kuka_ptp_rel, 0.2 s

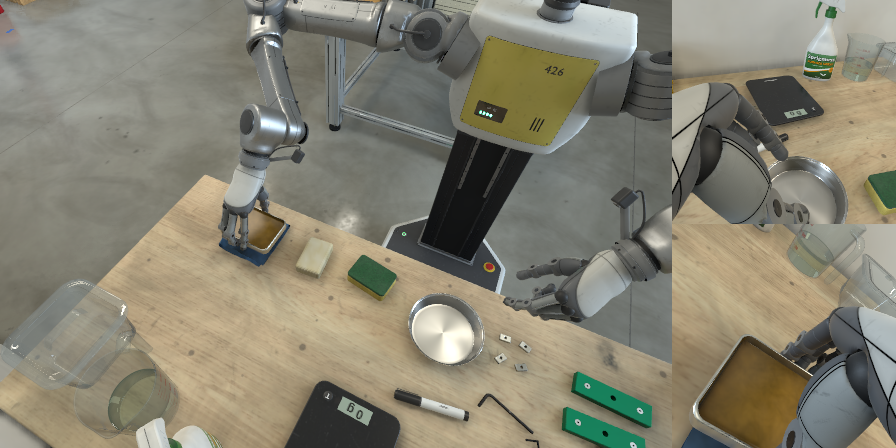R joints 34 92 -53 125 47 -48 63, 570 -441 63, 0 -1 -100, 100 -2 0, 91, tips 10 -1 134, 25 107 137, 7 105 135, -11 105 131. L joints 96 78 -100 118 -94 19 -108, 550 102 194, -9 -64 -76, -99 14 0, 28, tips 14 -20 134, 16 -81 135, 7 -47 80, -11 -44 71. Torso joints 736. Camera 948 -49 759, -54 -26 -80, -44 90 1

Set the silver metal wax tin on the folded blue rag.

R: PTP_REL {A1 -2.55, A2 -0.72, A3 -0.46, A4 -1.39, A5 -2.84, A6 2.28, A7 0.64}
R: GRIP(76.0)
R: SET_thumb({thumb_x 0.0, thumb_y 0.9, thumb_z -0.4})
R: SET_index({index_x 0.5, index_y 1.0, index_z -0.2})
R: SET_ring({ring_x -0.1, ring_y -1.5, ring_z 0.1})
L: PTP_REL {A1 -0.03, A2 -0.05, A3 -0.01, A4 -0.05, A5 0.01, A6 -0.03, A7 -0.03}
L: GRIP(28.0)
